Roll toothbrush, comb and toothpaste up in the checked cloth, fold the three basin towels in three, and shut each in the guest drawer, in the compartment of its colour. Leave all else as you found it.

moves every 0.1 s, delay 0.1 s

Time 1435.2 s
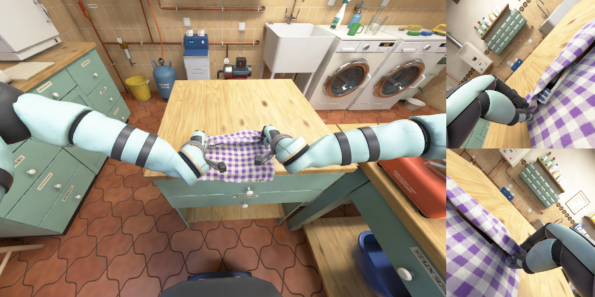C550 R539601338495591541502459591000t515542601i515549606m504539602e604534282 L480599334497592539504539408000t513468605i518457606m507457606e420532291 E497534

R499499494t498496501i502492497m500506502 L499501495t500489496i499506497m497503498
R499499494t497485503i503502499m500513503 L499500495t499503499i499494499m499494499
R500498495t496487504i502500500m500511504 L499500495t499498499i498497500m500497500
R500498496t496481503i502506500m499516503 L499500495t500505500i498493499m500491501
R499499496t499492501i501504500m500505501 L500499494t500503500
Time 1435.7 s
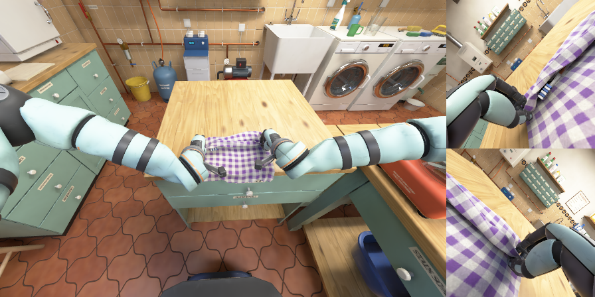C550 R539602336495591541502459591006t513531604i518550605m504550605e604534282 L480601332497592539504539408001t513467604i519453606m504454605e420533291 E497534

R499499495t500491500i500508500m500507500 L500498495t500508500i498490498m499489500
R499498495t501499500i499502500m500500499 L500498496t500503500i499495499m499494500
R500497494t500495500i499506500m500505500 L500497494t500507500i499491499m500494500
R500496493t500498500i500502500m500502500 L501495493t500504500i500497501m500498500
R500496492t500496500i500505500m500505500 L501495492t500509500i501494501m500494500
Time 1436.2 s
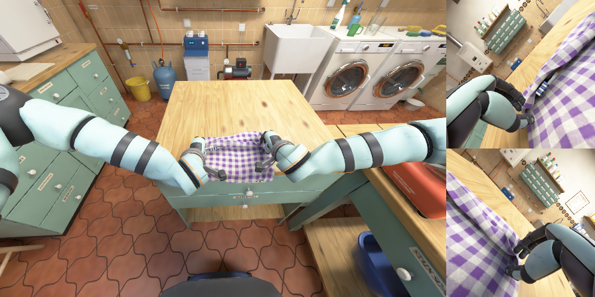C550 R539602333495591541502459591023t513521604i518557605m504557605e605535281 L480600330497592539504539408018t512475604i517443604m503444605e420533291 E497534

R500495492500500499500t500498500i500502500m500502500 L500496492t500504500i501499501m500498500
R500495492t500497500i500503500m500503500 L500496492t500506500i501497501m500495500
R500495493i500502500 L500495493t500503500i500499500m500498500
R501490495495500500500t500497500i500503500m500503500 L498491495495500500500t500504500i500497500m500496500
R501485496490500499500 L497486497490500499500i500498500m500498500
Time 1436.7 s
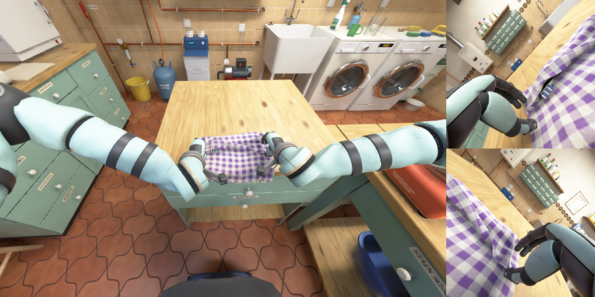C550 R540600330496592540501460592031t512518604i518561605m504561605e606534280 L481598326497592538504538408030t512482604i518439605m503439605e420532291 E497534

R501483496488500499500t500497500i500503500m500503500 L497484497488500499500t500503500i500497500m500497500
R502483496488500499500e500479494 L497484497488500499500e492483493
R503483496488500499500t500497500i500502500m500502500e499480493 L497484497488500499500t501503500i500497500m500497500e493483492
R502485496489500500500 L498485497489500499500
R501489497493500500500i500501500m500501500 L499489498493500500500
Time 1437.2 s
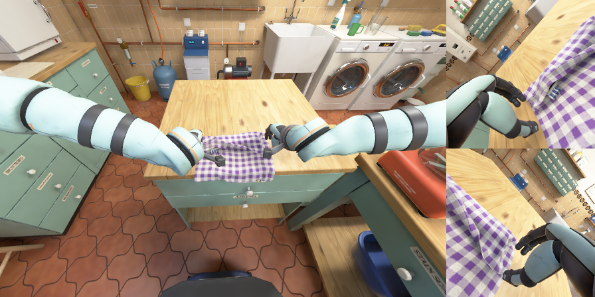C550 R541591327496598519501481598038t512514604i518565605m504565605e607524276 L479591325498599517504517401037t512485604i518436605m503435605e415523287 E497534

Lt500501500
L500498500500500500500
hold
hold
L499499498
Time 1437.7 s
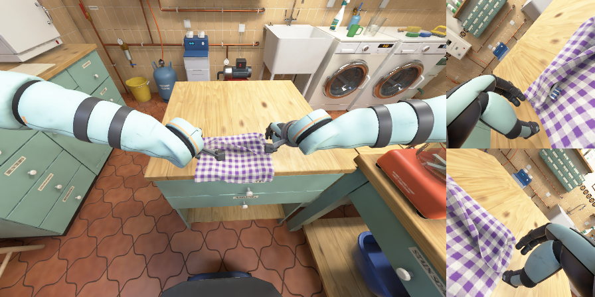C550 R541590327496599514501486599039t512513604i518565605m503565605e607521275 L479590325498599512504513401039t513487604i518435605m503434605e415521286 E497534

R499498498
R499498498
hold
hold
R487500501498503500500t501503500i500499500m500499500
R475501503495505500500t501507499i500496499m500498499
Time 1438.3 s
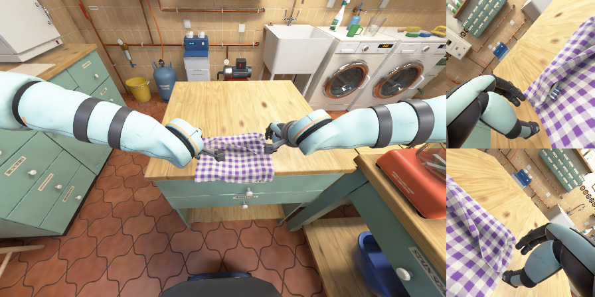C550 R541590327496599514501486599039t512513604i518565605m503565605e607521275 L479590325498599513504513401039t513487604i518435605m503434605e415521286 E497534

R471501505494506500500t500501500i500499500m500499500
R471502505494506500500t500507499i500495500m500497500
R472502504494506500500t500500501i500499501m500499501
R475502503495505500500t500502500i500496500m500495500e468497516
R482505502497503500500t500504500i500497500m500498500
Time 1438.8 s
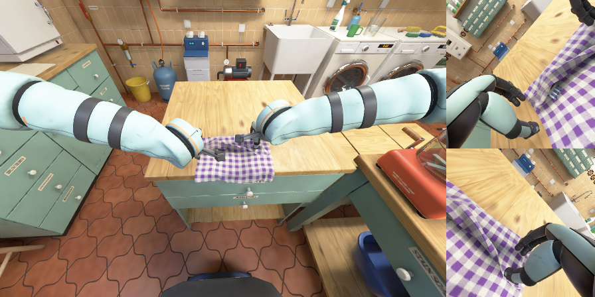C550 R526591330497600503512497599030t513519604i518561605m504563605e591520286 L479590325498599513504513401039t513487604i518435605m503434605e415521286 E497534

R490507500t500501500m500498500
R495510500t500503500i500498500m500499500
R497511501t501508498i500494499m500496499
R498509501t500499500i500500501m500498500
R500506500i500501500
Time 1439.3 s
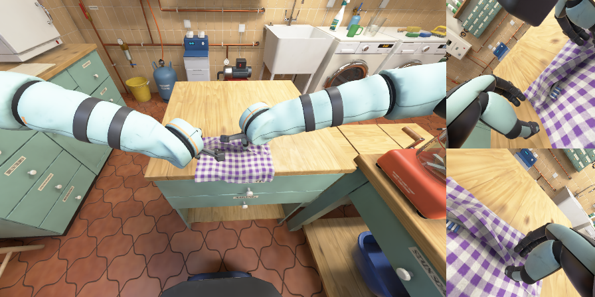C550 R520597331497600501515500599023t513522604i518557605m504560605e583522290 L479590325498599513504513401039t513487604i518435605m503434605e415521286 E497534

R501504499
R500504498
R500504498
R500503499
R500501499
